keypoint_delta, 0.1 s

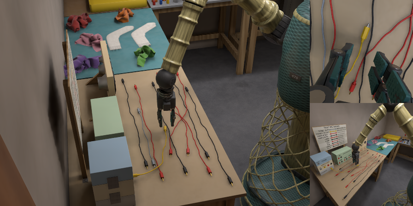R 17 1103 1364, -1 100 0, 100 1 6, 40. Base. Camera 1193, -2 59 81, 100 3 0

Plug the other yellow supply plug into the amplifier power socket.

R502516506500500505501499501 B500500500
